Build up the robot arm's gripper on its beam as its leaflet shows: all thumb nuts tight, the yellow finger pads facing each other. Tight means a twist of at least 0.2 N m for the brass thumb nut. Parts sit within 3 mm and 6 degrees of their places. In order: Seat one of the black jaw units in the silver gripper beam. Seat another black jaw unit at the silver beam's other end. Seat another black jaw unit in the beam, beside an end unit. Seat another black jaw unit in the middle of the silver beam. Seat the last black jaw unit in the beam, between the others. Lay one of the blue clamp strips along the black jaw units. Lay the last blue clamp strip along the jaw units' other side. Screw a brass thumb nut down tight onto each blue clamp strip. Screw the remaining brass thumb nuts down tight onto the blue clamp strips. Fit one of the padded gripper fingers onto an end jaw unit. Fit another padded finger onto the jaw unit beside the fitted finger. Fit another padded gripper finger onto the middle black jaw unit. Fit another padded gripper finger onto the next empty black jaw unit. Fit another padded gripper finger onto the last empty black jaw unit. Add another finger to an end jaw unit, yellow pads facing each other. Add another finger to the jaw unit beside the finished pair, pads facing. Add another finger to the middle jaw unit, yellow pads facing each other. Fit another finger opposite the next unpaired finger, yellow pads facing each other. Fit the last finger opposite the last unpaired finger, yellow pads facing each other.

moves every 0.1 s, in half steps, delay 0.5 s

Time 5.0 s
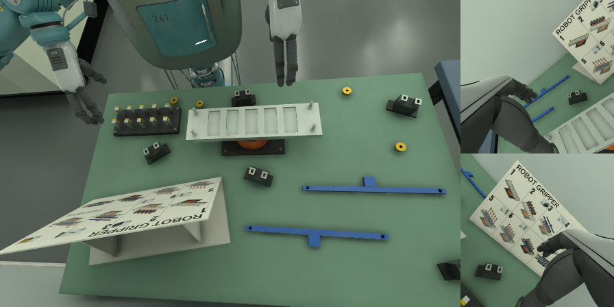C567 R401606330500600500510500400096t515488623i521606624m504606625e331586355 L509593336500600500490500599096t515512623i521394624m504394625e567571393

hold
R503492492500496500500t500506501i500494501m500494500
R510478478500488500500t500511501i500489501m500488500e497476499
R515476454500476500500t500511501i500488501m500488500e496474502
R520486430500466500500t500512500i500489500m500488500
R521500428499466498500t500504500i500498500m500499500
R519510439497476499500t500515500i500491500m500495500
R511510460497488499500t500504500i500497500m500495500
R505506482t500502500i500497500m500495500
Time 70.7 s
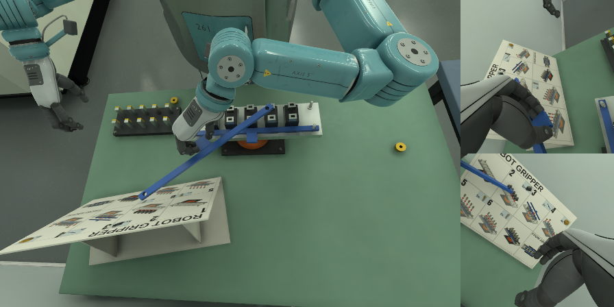C567 R390609324500600500500500400063t515508625i521586626m504586626e346586402 L466615303500600501584499555023t515473624i520434625m505434626e555586316

B459520537
B469515528
B482509516
hold
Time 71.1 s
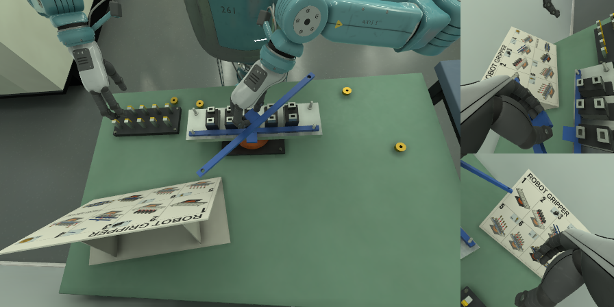C567 R418608331500600500513500401063t515508625i521586626m504586626e363586403 L497615320500600500576500565023t515473624i520434625m505434626e582586342

hold
L497500497
hold
hold
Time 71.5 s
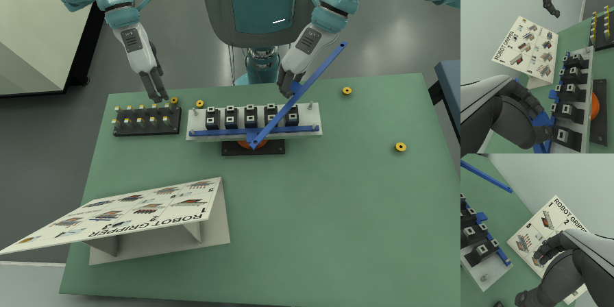C567 R440608340499600500523500403063t515508625i521586626m504586626e380586405 L520615337500600500569500573023t515473624i520434625m505434626e604586370

hold
hold
L492486506500504500500t501469488i500522492m500513494
L484474514500510500500
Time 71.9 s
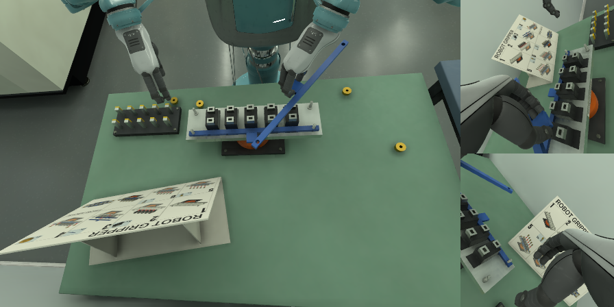C567 R440608339500600500523500403063t515508625i521586626m504586626e381586405 L520615337500600500569500573023t515473624i520434625m505434626e605586372

L472474521499520498500
L464482527499528498500
L454494529498536501500
L451506528498538501500
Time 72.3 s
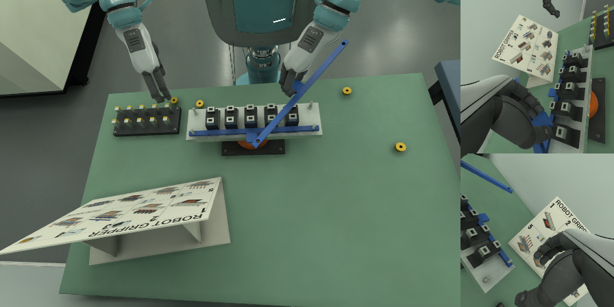C567 R440608339500600500523500403063t515508625i521586626m504586626e381586405 L520615337500600500569500573023t515473624i520434625m505434626e605586372

L450518524499538498500
L450524520499538498500
L451530517498538501500
L452534515498538501500
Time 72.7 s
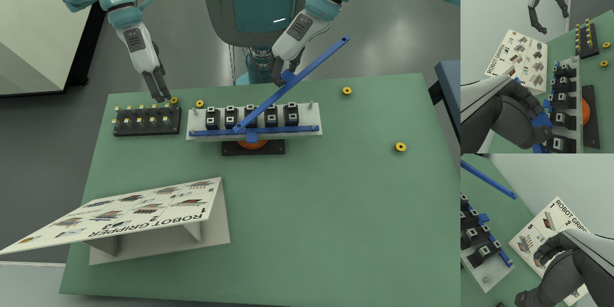C567 R440608339500600500523500403063t515508625i521586626m504586626e381586405 L513610341501600499580500561023t514473624i520434625m504434625e601584370

L457542512498538501500
L465550509499538498500
L475554507499534498500
L484554503498528501500
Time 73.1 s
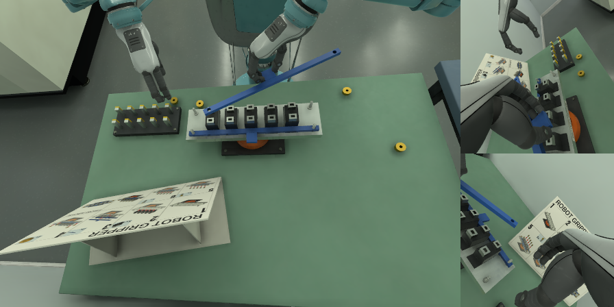C567 R440608339500600500523500403063t515508625i521586626m504586626e381586405 L503614346501600498593500536023t514473624i520434625m504434625e594587367

L492548501498518501500
L496538502498510501500e502516504
L498520501
L502508499500500500500
